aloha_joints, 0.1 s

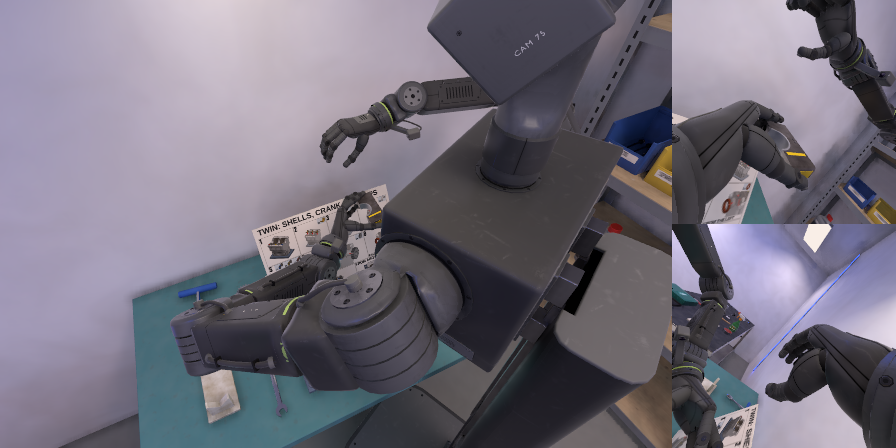R joints 49 76 -56 130 120 -24 -43, 422 -123 500, 22 54 -81, 32 74 58, 39, tips 13 14 104, 18 65 105, 3 65 105, -10 66 102, -23 68 92. L joints 56 23 -109 97 66 33 65, 350 -151 368, -43 -90 -1, -87 42 -24, 81, tips 10 4 104, 18 -89 104, 3 -97 103, -11 -95 99, -23 -84 88. Torso joints 942. Base. Camera -23 361 976, 48 -50 -72, -75 -66 -4
[0.978, 0.406, -1.895, 1.693, 1.160, 0.573, 1.130, 1.00, 0.010, 0.004, 0.104, 0.018, -0.089, 0.104, 0.003, -0.097, 0.103, -0.011, -0.095, 0.099, -0.023, -0.084, 0.088, 0.853, 1.322, -0.982, 2.263, 2.086, -0.424, -0.745, 0.48, 0.013, 0.014, 0.104, 0.018, 0.065, 0.105, 0.003, 0.065, 0.105, -0.010, 0.066, 0.102, -0.023, 0.068, 0.092, 0.942, 0.000, 0.000, 0.000]

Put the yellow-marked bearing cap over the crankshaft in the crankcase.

[1.000, 0.442, -1.918, 1.664, 1.144, 0.750, 1.304, 0.87, 0.008, -0.026, 0.106, 0.018, -0.091, 0.103, 0.005, -0.074, 0.105, -0.009, -0.079, 0.104, -0.024, -0.086, 0.087, 0.850, 1.312, -0.976, 2.266, 2.096, -0.430, -0.759, 0.48, 0.013, 0.014, 0.104, 0.018, 0.065, 0.105, 0.003, 0.066, 0.105, -0.010, 0.066, 0.102, -0.023, 0.067, 0.092, 0.942, 0.000, 0.000, 0.000]
